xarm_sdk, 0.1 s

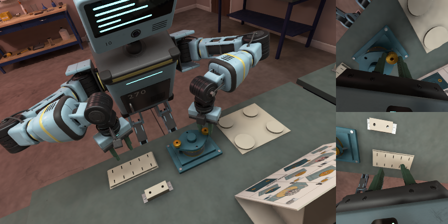R 433 -186 163, 0 0 -100, 36 -93 0, 46. L 444 139 102, 0 0 -100, 78 63 0, 31. Base. Camera 883 -104 676, -72 18 -67, 37 91 -16
right.set_servo_cartesian([432.6, -186.4, 163.2, 179.8, -0.2, 21.3])
right.set_gripper_position(357)
left.set_servo_cartesian([444.4, 138.9, 101.6, 179.9, -0.1, 128.9])
left.set_gripper_position(239)
base.move(0.0, 0.0, 0.0)

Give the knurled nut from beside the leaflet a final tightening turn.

right.set_servo_cartesian([432.3, -186.5, 163.2, 179.8, -0.2, 21.3])
left.set_servo_cartesian([444.4, 139.0, 101.6, 180.1, 0.0, 128.0])
left.set_gripper_position(0)
